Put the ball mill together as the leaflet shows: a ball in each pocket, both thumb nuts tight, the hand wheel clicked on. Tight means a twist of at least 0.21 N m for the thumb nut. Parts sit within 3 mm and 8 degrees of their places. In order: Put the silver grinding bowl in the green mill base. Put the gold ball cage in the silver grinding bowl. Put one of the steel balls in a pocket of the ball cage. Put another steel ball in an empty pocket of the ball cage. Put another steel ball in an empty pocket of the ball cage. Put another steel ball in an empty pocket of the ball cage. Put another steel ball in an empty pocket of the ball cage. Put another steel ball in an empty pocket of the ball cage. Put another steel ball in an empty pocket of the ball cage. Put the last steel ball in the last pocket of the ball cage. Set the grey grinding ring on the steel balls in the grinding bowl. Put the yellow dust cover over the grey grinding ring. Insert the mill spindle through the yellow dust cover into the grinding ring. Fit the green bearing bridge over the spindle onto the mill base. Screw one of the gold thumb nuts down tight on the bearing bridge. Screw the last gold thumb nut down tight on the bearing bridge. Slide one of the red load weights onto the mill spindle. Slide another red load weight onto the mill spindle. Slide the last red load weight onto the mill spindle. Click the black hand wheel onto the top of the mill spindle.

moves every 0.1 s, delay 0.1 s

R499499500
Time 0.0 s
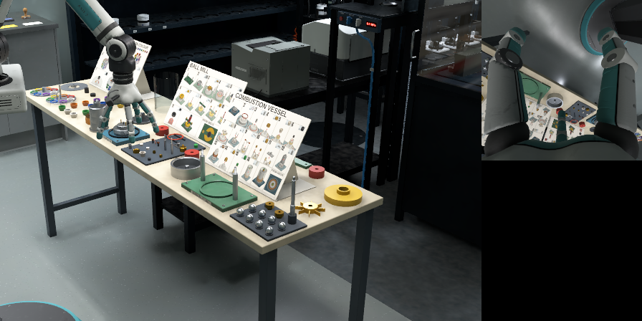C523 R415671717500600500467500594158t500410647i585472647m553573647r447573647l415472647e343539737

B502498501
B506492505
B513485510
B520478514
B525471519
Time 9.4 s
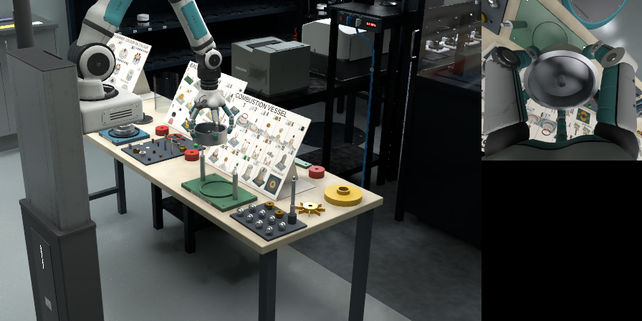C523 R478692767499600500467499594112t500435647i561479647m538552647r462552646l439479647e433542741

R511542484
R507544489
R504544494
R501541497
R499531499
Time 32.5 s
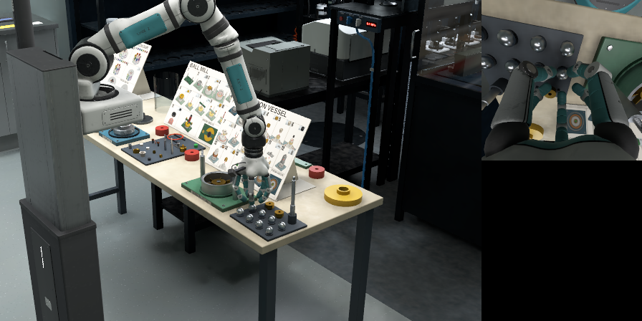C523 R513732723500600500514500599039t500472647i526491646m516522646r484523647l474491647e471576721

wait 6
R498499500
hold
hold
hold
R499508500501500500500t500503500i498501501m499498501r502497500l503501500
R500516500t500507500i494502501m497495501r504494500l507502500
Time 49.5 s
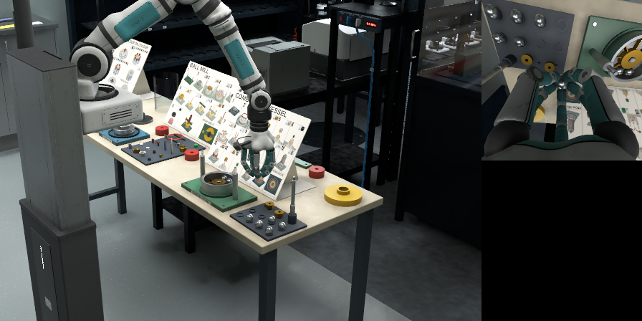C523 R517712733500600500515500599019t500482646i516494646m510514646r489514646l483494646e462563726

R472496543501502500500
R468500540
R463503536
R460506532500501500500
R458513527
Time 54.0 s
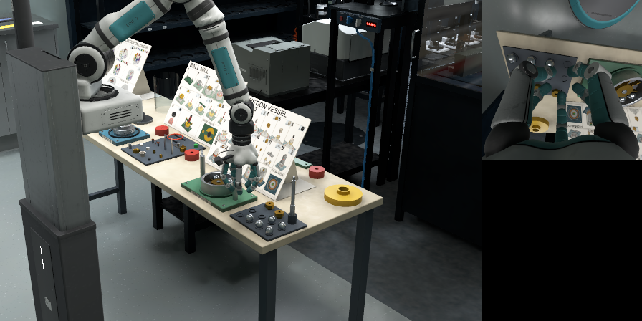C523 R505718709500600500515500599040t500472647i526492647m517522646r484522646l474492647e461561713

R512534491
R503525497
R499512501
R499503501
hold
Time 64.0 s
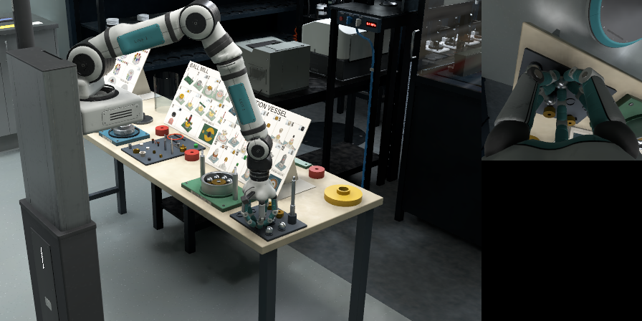C523 R517739695500600500484500599022t500481647i518494647m511515647r489516648l481494647e474584703

Rt500512493i486505491m490487490r511485489l517506490
Rt500511494i489503494m492490493r509487491l514505492
Rt500509496i491503496m494492495r508489493l512504494
hold
Rt500510495i490503495m492490494r509487492l514505493
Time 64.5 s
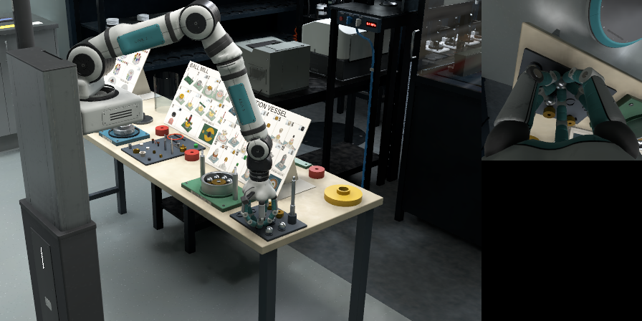C523 R517739695500600500484500599019t500482646i516495645m510513646r489514646l482494646e474584703

Rt500512494i488504493m491489493r510486491l515506492
Rt500513493i486504492m490487491r511484489l517506490
R498498500
R498490500
R497480501t500511494i489503494m492489493r509486491l514505492
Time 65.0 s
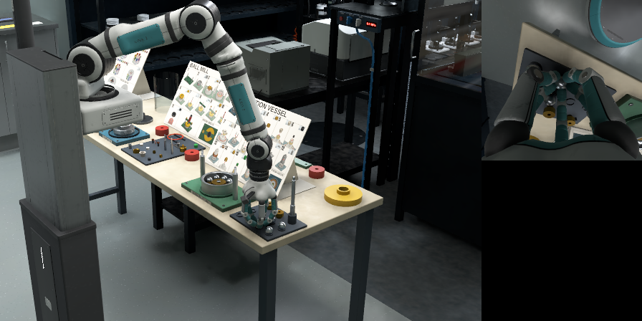C523 R517739695500600500484500599018t500482646i516495645m510513646r490514647l482494646e473584703

R490472505t500509495i492502496m493492494r507488493l512504494
R480470510
R469474517t500511494i490503494m492490493r508487491l513505492
R461481523t500512493i488503493m491489492r510485490l515505491
R459487527t500513493i486504492m490487491r511484489l517506490
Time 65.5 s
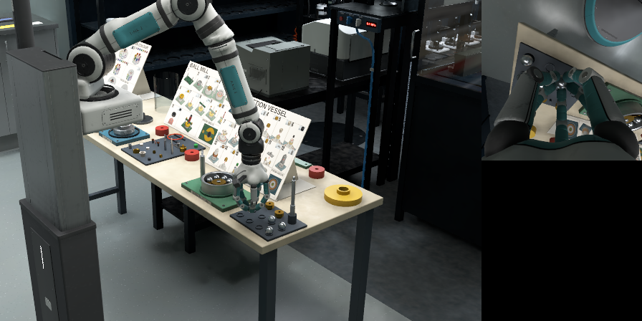C523 R509726700500600500484500599019t500482646i516495645m510513646r489514647l482494646e467570706

R460491530
R463494534
R466495537i487503492
R469496540
R473497543
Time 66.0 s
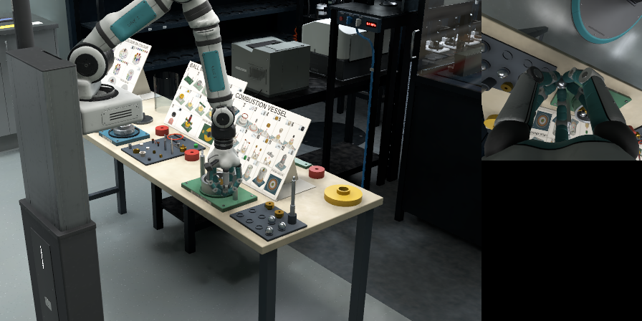C523 R488721718500600500484500599018t500482646i516495645m510513646r490514646l483494646e461560718

R477498545
R480499546
R484501547
R488503547
R493507540i487503493m490488491r510483489
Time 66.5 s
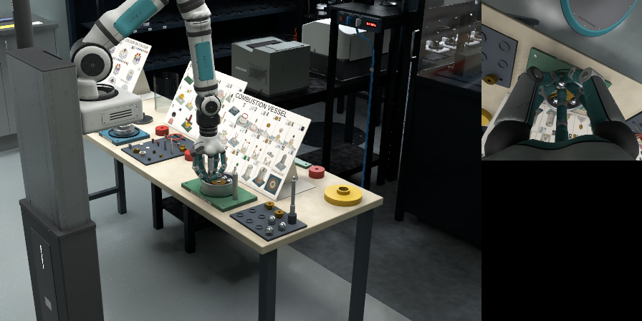C523 R477721743500600499484501599018t500482646i516495645m510513646r490514646l483494646e456559737

R496511530
R498514515
R500513504
R500507499
hold
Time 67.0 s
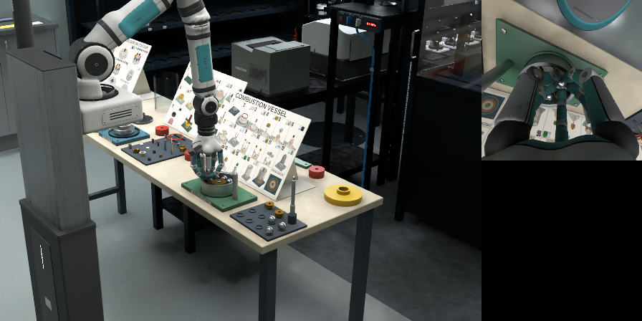C523 R474727757500600500484501599018t500482646i516495645m510513646r490514646l483494646e457565749

hold
hold
hold
R500500499
R501500498
hold
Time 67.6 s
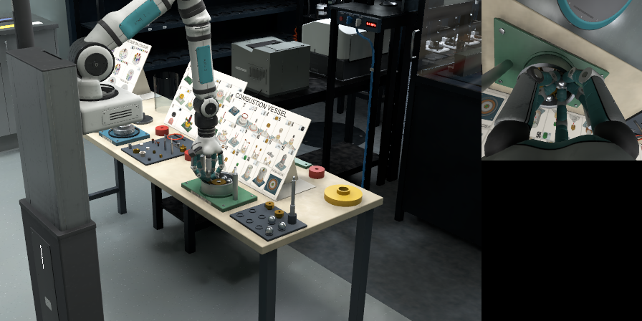C523 R475728757500600500484500599018t500482646i516495645m510513646r490514646l483494646e457565749

hold
R499499499t500514492i488503494r509483489
hold
Rt500507497i494502497m495494496r505491495l509503496
R499499499t500499500i500500499m500499500r501500500l501500500
Ri501500500m500501500r500501500l499500500
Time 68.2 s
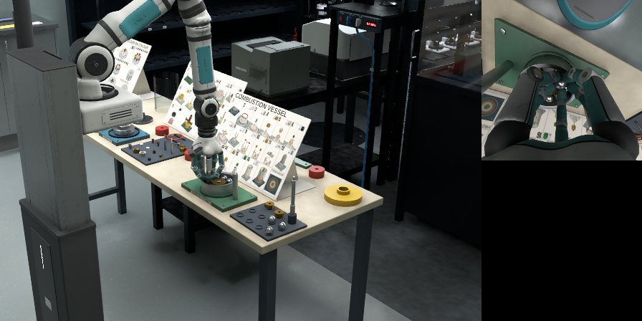C523 R475728757500600500484500599019t500482647i516495646m510513646r489514647l482494646e457565748

Rm500501500
R500499499t500497500i503499501m502503500r498503500l497499500
Rt500494500i507497501m505506500r495506500l493498500
R500494499t500491500i510497501m506508500r494508500l491497500
R500485497l494498500
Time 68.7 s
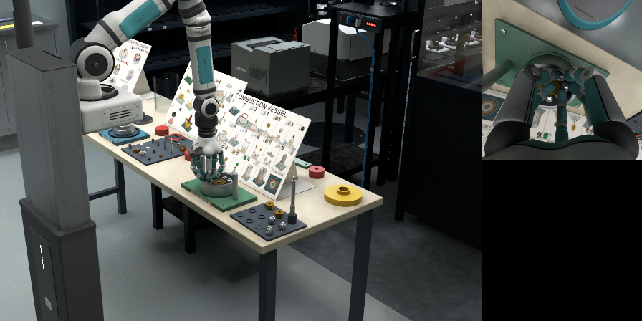C523 R475728757500600500484500599028t500477646i520493646m513517646r487518646l478493646e457565748

R501479487m503504501
R505479471r499501500
R509483458i501499500
R512489451
R516494449
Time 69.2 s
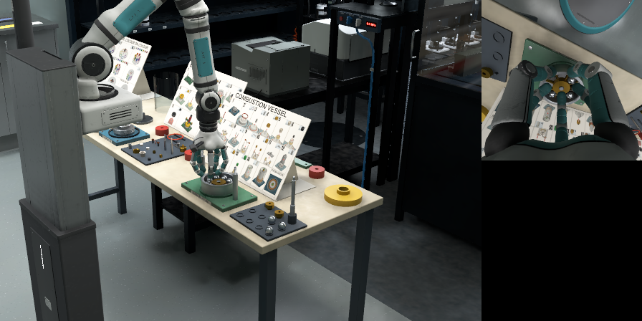C523 R478718743500600500484500599040t500472646i527492646m516522647r483523646l474492646e454557738

R518497450
R522499452
R525500453
R528501455
R530502457
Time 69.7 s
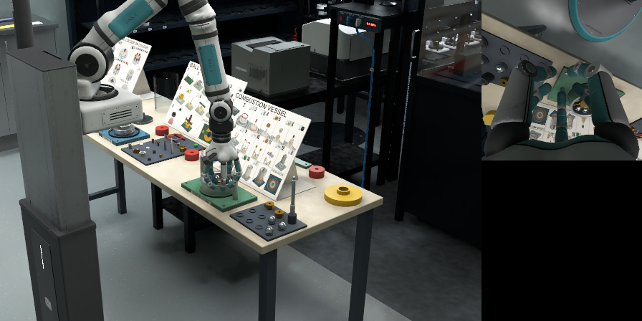C523 R490717716500600501484499599040t500472646i527491646m516522647r483523646l474492646e458557718

R533503460
R536503462
R538505465
R540507468
R540512472
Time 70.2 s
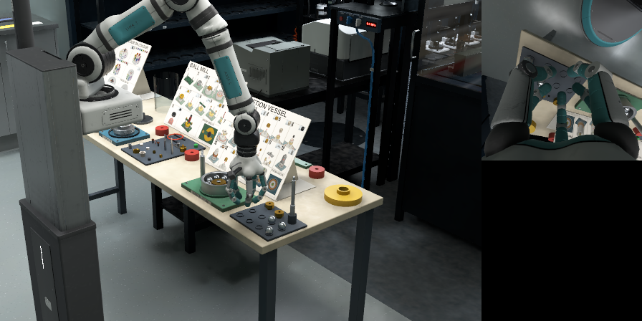C523 R510720695500600500484499599040t500472646i527491646m516522647r483523646l474492646e463565704

R538518476
R528521483
R514521491
R503516498
hold
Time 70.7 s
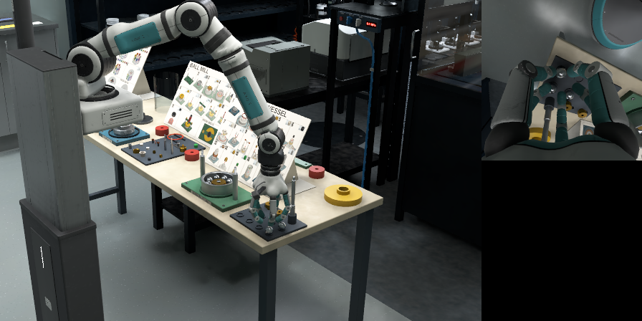C523 R525731685499600500484500599040t500472646i527491646m516522647r483523646l474492646e471581698

hold
R499499500
hold
hold
hold
hold
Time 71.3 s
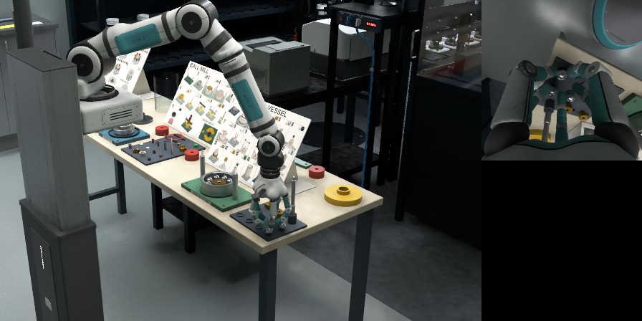C523 R525732685500600500484500599040t500472646i527491646m516522647r483523646l474492646e472583698

hold
hold
R498498501
hold
R498498501
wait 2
R499508500t500501500i499500500m499498500r501499500
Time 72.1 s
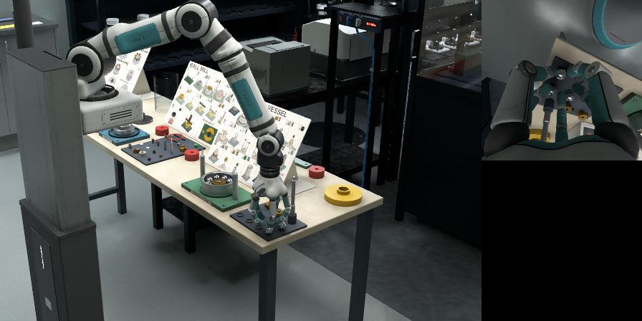C523 R524731685500600500484500599040t500472646i527491646m516522647r483523646l474492646e472582698

R499517500500499500500t500504500i496502500m497496500r503496500l504501500
R499517499t500508500i492503500m495493499r505493500l507502500
R499513499t500510500i490503500m495494500r506492500l510503500
R499507500t500505500i495501500r503496500l506502500
Rt500504500i495501500m497496500r503496500l504501500
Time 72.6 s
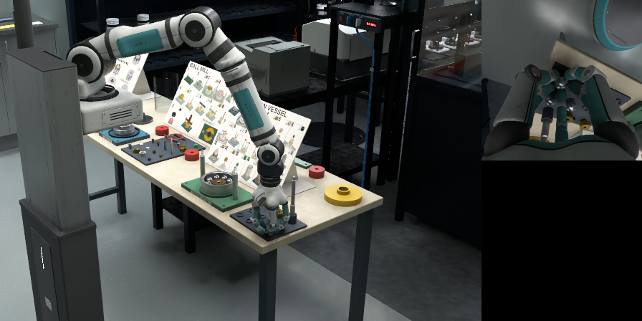C523 R525739685500600500483500599024t500481646i519494647m512516647r488516647l481494647e474588697

Rt500502499i497501498m498497498r503496498l503501498
R498499500t500507496i491503495m494492494r506491494l509503495
Rt500509495i488504493m492490493r508488492l512505493
hold
R498497500i490503495m493491494
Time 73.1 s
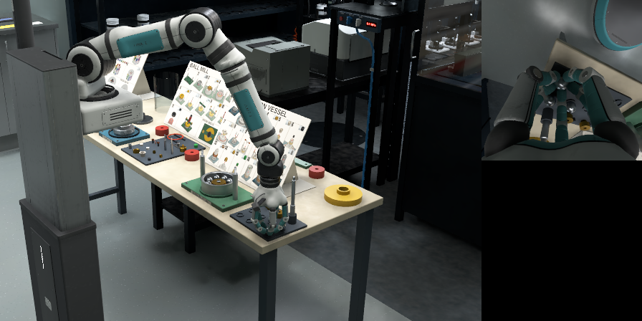C523 R525739685500600500484500599020t500482646i516494646m511514646r489515646l482494646e474589698

R498488500l511504494
R497477501500501500500
R488467506500503500500
R477462512500506500500l512505494
R467467519500508500500t500510495i488504493m492489493r509487492l514505492
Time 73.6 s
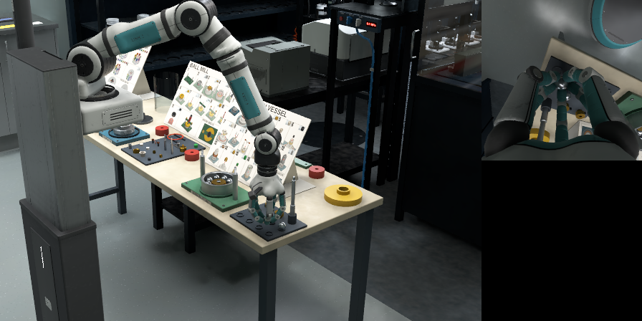C523 R521728687500600500487500599020t500482646i516494646m511514646r489515646l482494646e471580699

R460476525500510500500t500511494i486505492m490488491r510485490l515506491
R458483530500511500500m490487491l516506491
R459487533500512500500t500511494
R461490537500513501500
R464492540501513501500
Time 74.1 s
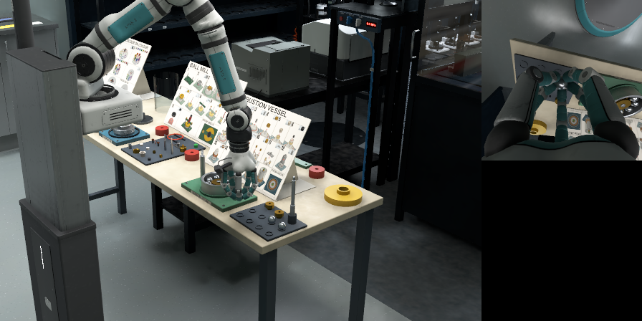C523 R500718703501600499508501600019t500482646i516494646m511514646r489515646l483494646e461562707

R467495543501513500500
R471496545500513500500
R475497547500513500500
R479500549501513500500
R483504550501512500500
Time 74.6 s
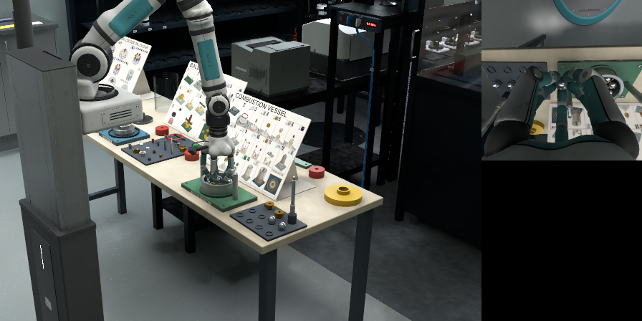C523 R484716728501600499532501595019t500482646i516494646m511514646r489515646l483494646e456555723

R486508549501510501500
R491517542501508501500
R494524533501507500500
R498523518
R499518505501501500500
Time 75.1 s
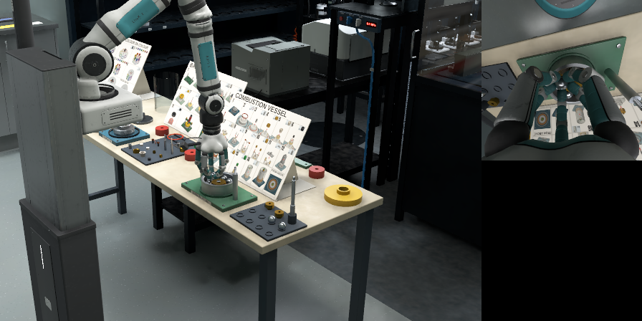C523 R479724751500600499547501588019t500482646i516494646m511514646r490515646l483494646e457561742

R500509499i486504492m490488491r509484489l516506490
R500502498
hold
hold
hold
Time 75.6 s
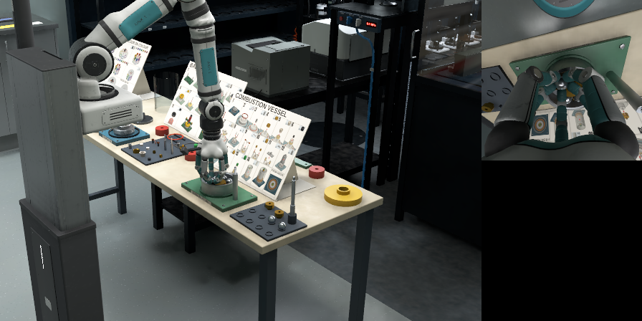C523 R479728751500600500548500588019t500482646i516494646m510514646r489514646l483494646e460566744

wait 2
R500500499
R500500498
hold
R500499499
hold
Rt500509495i490503494m492491494r507488493l512505493
R499499500t500503498i496501498m497497498r502496498l504502498
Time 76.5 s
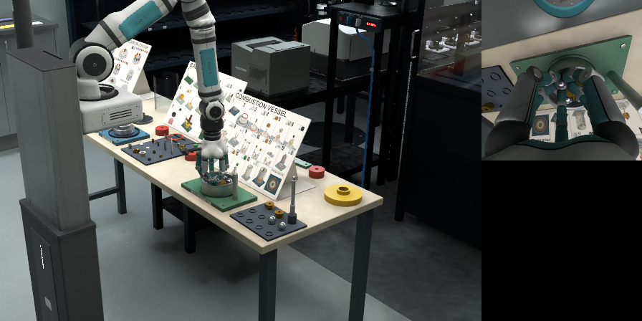C523 R479728751500600500548500588019t500482646i516494646m510514646r489514646l483494646e460566743

Rt500499500i501500500m500501500r500501500l499500500
hold
R500498499t500499500i501500500m501500500r500500499
Rt500499500m501500500r500500499l500500499
Rt500495500i505498500m503504500r497504500l496499500
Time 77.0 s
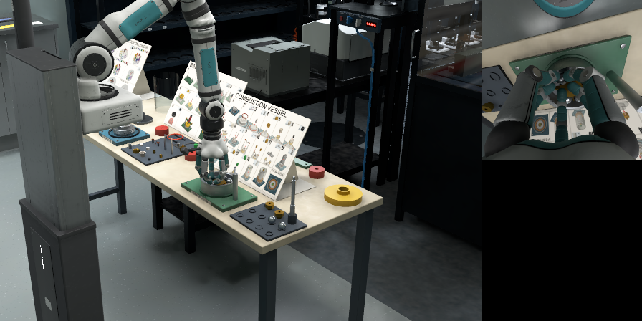C523 R479728751500600500548500588022t500481646i517494646m511515646r489516646l481494646e460566743

R499490499t500492501i508497501m505507501r495507501l492498501
R500478498i508498501l493498501
R504466493
R510458488m501502500l498499500
R518460480t500499500
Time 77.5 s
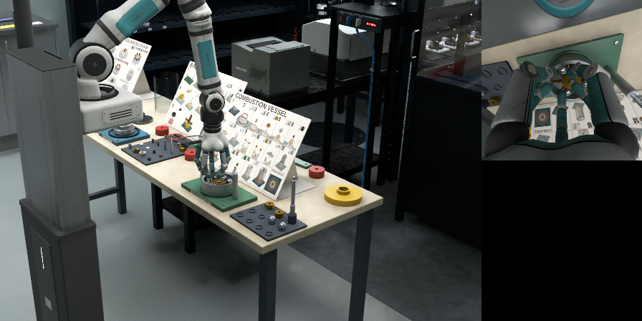C523 R480719750500600500548500588038t500473647i525492647m516521647r484522647l475492646e455558740

R526468473
R532477468m500501500
R535484465
R536491463
R536496462
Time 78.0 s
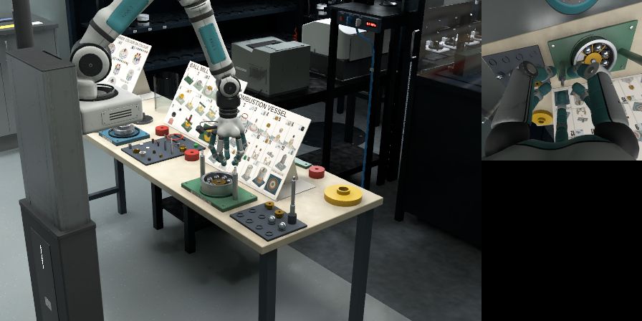C523 R495703735500600501548499588040t500472647i526492647m516522647r484522647l474491646e450550727

R536500463
R536504463
R534511464
R532517466
R529526471
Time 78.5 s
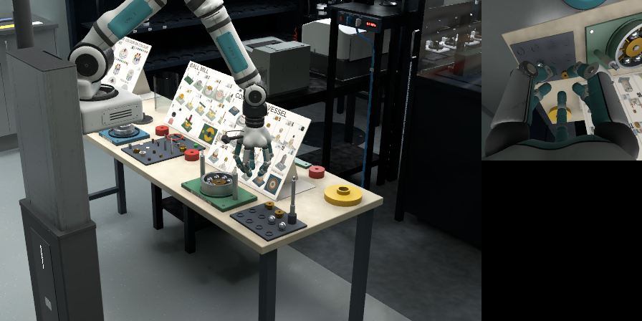C523 R515705715500600501548500588040t500472647i526492647m516523647r484522647l474491646e458558716

R524534475
R516541482
R509543490
R503536496
R500524499
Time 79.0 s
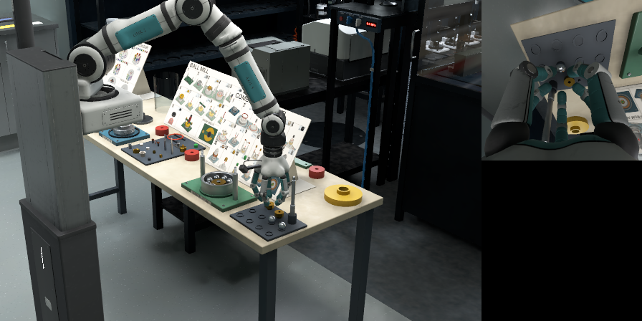C523 R527725703499600500548500588040t500472647i526492647m516523647r484522647l474491646e471577709

R499511500
hold
R498499501
hold
hold
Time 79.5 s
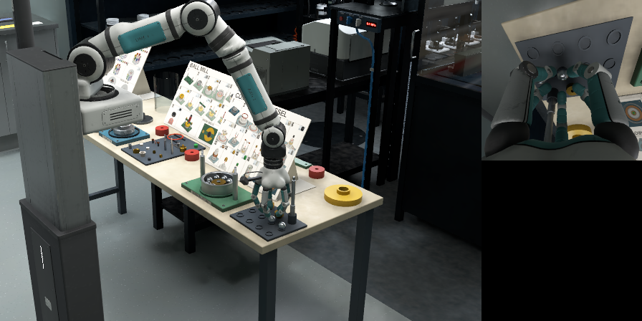C523 R528732702500600500548500588040t500472647i526492647m516523647r484522647l474491646e474583708

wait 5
R498499501
hold
hold
hold
R499507500t500504500i496501500m498497500r502497500l503501500
